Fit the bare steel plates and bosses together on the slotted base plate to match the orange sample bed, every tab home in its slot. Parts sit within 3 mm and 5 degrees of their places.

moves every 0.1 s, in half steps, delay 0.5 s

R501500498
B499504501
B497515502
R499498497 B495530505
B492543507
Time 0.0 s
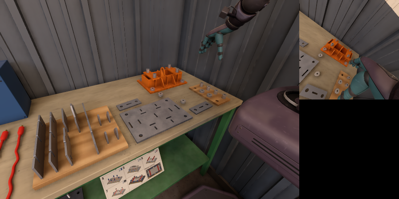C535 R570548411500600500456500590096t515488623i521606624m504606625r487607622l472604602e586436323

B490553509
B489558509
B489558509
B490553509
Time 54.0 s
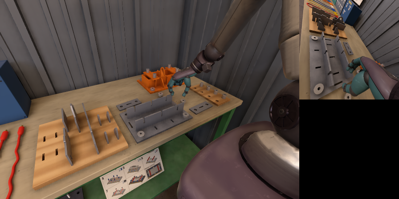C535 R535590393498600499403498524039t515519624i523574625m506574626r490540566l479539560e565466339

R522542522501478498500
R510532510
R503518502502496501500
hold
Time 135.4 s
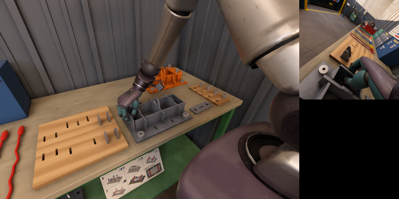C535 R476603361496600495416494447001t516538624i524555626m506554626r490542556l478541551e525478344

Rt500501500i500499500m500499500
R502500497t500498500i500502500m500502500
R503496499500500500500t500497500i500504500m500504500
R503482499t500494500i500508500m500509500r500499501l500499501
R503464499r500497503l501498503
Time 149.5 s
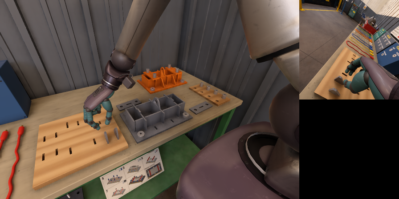C535 R456588338503600495413500451018t515530624i524563626m507563625r490540566l478539559e518466325

R504498500
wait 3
R503512499
R503528499500498500500
R503544499
R503552499t500504500i500496500m500497500
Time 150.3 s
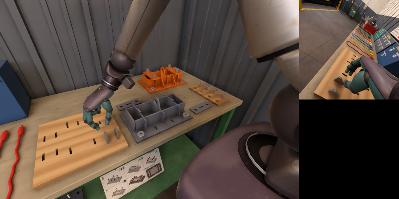C535 R456588338503600496413500451018t515530624i524563626m507563625r490540566l478539559e518465325

R503554499t500503499i499497499m500498499
R503552499t500503500i500497500m500497500
R503542499t500503499i500498499m500498499
R503530499t500501501i500497501m500496501
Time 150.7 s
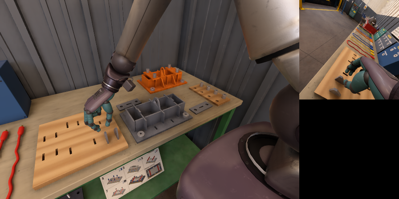C535 R456591338503600496413500450018t515530624i524563626m507563625r490540566l478539559e517467326

R503516499t500502500i500496500m500496500
Rt500502501i500496500m500496500
Rt500504500i500494500m500495500
Ri500495500m500495500
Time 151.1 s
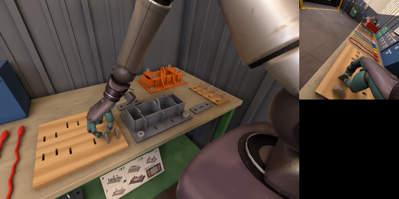C535 R456601338503600495413500450012t515533624i524560625m507560625r490540566l478539559e514473331

Rt499500500m500495500
Rt500506498i499498499m499499499
Rt501512496i498496498m499498498r500500497l501500498
R503496499t502517494i498495497m499496496
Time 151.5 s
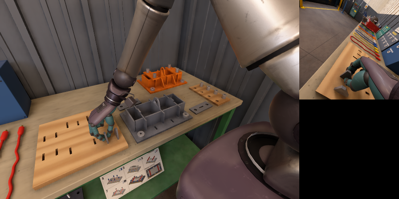C535 R456604338503600496413500450005t515535624i524556625m507556625r490540566l478539559e512476333

R503484499t502515495r500500497l501500497
R503470499i499492497m500493497r500500497
R503450502t501513496r500500497l501500498e516470479
R505438503r500500497l500500498
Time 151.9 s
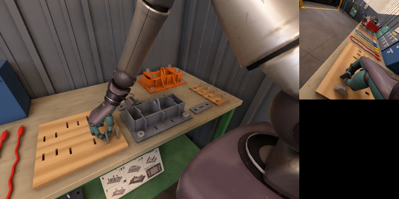C535 R456604338503600496413500450003t515535624i524553626m506553626r490540566l478539559e512475333

R508430509
R513430517i498493497r500501497l500500498
R518434524499500497500
R522440534r500501498l500501498
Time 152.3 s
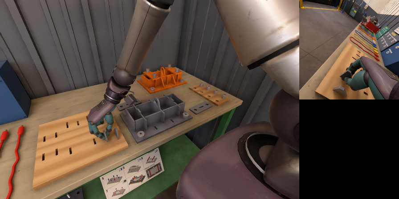C535 R456601338503600496413500450001t515538624i524554625m506554625r490540562l479539556e513474332

R528450544499500495500
R533460551499500495500r499501499
R538470561500500493500
R543478566t502514495r499501499l500501499
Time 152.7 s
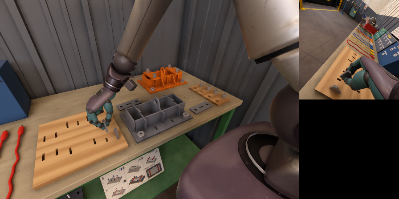C535 R457589340503600496413500450001t515537624i524553625m507554625r490541558l479539554e517467327

R547488575500500493500
R551494583500500493500e509518533
R557502593501502491500e507526543
R560508600501502491500
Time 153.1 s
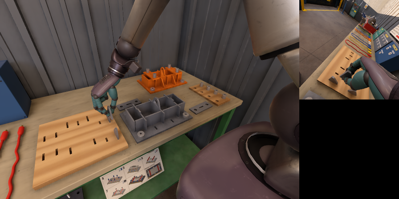C535 R462581348506600495413503450001t515537624i524553625m507554625r490542557l478540552e520463324

R564514602501500491500
R561520598501500491500
R552528586500500493500
R543534569501500494500
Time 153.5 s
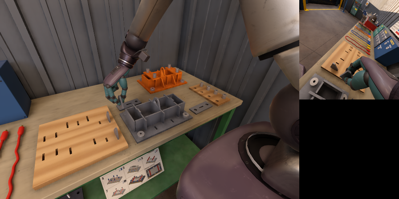C535 R470579362510599495413506450001t515537624i524553625m507554625r490542556l478541551e521465327

R530540545500500496500
R518546524
R508556509e497536529
R504564505e497538529
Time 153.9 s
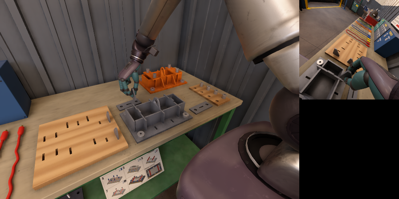C535 R481582379515599495414511451001t515537624i524553625m507554625r490542556l478541551e522471336

R502558501
R501546498
R502526497
hold
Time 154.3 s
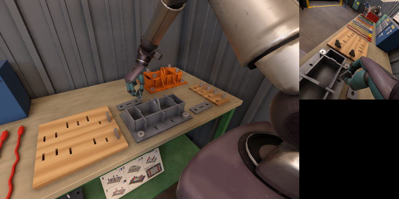C535 R486589387518598495414513451001t515537624i524553625m507554625r490542556l478541551e522479343

hold
hold
hold
R502502497498502499500
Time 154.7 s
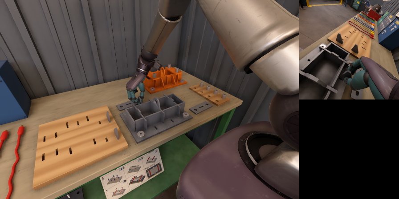C535 R486599388518598495414513451001t515537624i524553625m507554625r490542556l478541551e521485347

R503506495497504498500
R504510493495506497500
R503510495493504496500
R503510495493502496500m499492496r500501499
R502510497
R501508494
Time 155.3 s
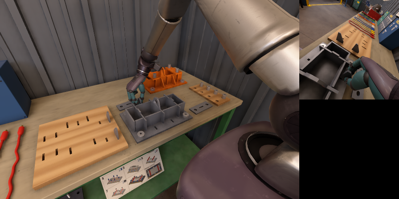C535 R486600388518598495414513451001t515537624i524553625m507554625r490542556l478541551e521486348

R499504495
R497500494
R494500494
R494500494499500502500
